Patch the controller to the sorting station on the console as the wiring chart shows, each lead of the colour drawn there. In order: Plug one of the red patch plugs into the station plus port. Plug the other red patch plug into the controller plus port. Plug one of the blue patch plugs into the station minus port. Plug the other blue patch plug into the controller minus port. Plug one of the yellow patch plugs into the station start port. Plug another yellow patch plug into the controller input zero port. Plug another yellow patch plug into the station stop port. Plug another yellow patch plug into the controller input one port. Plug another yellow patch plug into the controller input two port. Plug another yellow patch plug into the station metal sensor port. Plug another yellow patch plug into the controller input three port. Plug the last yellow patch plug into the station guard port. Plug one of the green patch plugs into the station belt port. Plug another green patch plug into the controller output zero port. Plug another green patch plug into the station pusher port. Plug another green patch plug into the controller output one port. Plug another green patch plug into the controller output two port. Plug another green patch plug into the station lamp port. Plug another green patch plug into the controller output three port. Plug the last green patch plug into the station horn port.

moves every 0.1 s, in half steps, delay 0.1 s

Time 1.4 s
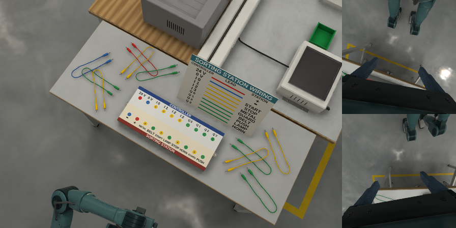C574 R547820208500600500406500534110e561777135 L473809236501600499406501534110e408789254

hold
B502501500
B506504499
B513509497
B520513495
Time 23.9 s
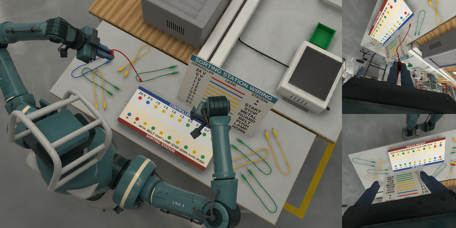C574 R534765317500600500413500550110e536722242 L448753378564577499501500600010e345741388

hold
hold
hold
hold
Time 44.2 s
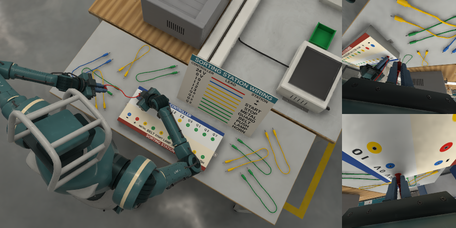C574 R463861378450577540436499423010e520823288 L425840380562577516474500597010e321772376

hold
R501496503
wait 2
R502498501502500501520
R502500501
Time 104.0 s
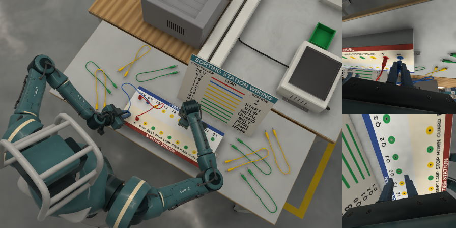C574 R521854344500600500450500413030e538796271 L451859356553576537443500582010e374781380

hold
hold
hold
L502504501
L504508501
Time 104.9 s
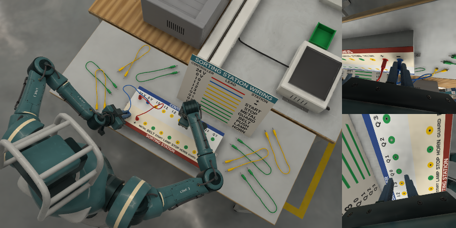C574 R521854344500600500450500414030e538796271 L451860356553576537443500582010e372784379

L502518501
L502516501
hold
hold
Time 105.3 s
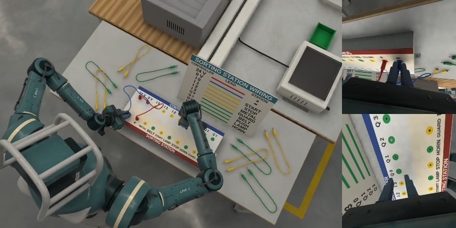C574 R521854344500600500450500413030e538796271 L451861356554576538443500582010e372785379

L502512501
L502506501
L502502501
L502498501
hold
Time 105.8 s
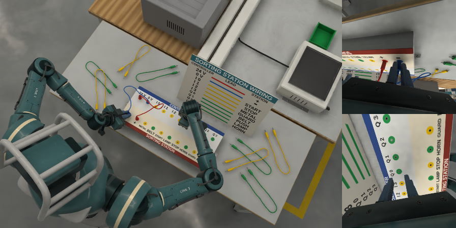C574 R522855344500600500450499413030e538796271 L451861356553576537443500582010e372785379

hold
hold
L502498501501500498520
L502500501
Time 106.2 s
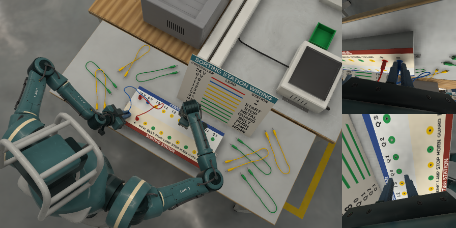C574 R522854344500600500450499413030e538796271 L451861356553577537443500582010e372785379

hold
hold
hold
R501500498500500500520 L496496499
R501498498 L491488495
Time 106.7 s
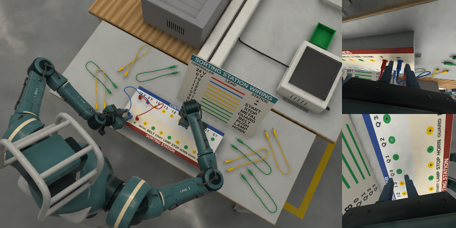C574 R522855344500600500450499413030e538796271 L451861356553576537443500582030e372785379

R500496496502500501500 L484476492499500502500
R498496493503500503500 L474468490499498504500e487476506
R495496490502502505500 L462466494495494509500e478468507
R495494490502502505500 L450466496489490513500e467462507
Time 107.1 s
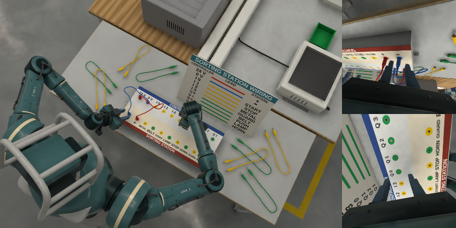C574 R522854343499600501450500414050e539796269 L448856354552577537443500582030e369782380

R496492488504504506500 L440468501485484516500e462458505
R497492486506504507500 L433472502482482519500e459456502
R497490484505504508500e511492470 L436478506481482523500
R496488481505504510500 L444486507479480522500
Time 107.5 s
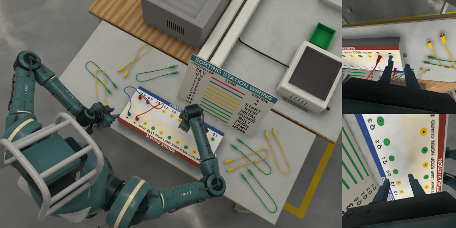C574 R521852340494600504447500415050e541795263 L434849354537587532433501574030e359771380

R496486481507504511500 L456494509479480522500
R493490478508504512500 L465502513479482522500
R493488478508504512500 L473504515478480519500
R493486478507506511500 L475508514476480519500
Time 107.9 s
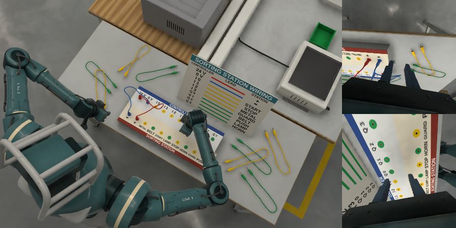C574 R520850336487599509445500416050e542794257 L425847356521595522424501565030e355766380

R495486479507506511500 L477508515477480517500
R497486480507504509500 L477508515477482517500
R495486479509504510500 L476508512477482517500
R493486478508504512500 L476508512475480514500
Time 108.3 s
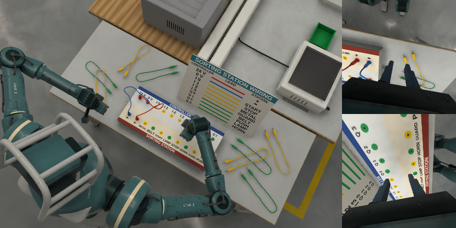C574 R519847331479597515442500419050e544792249 L420849359506600507415502553030e352764379

R494486476507504511500 L479506511474480513500
R496484477507506511500 L481506512474482513500
R498484478508506512500 L481506512474482512500e494500500
R498486478509504510500 L479506511474480512500
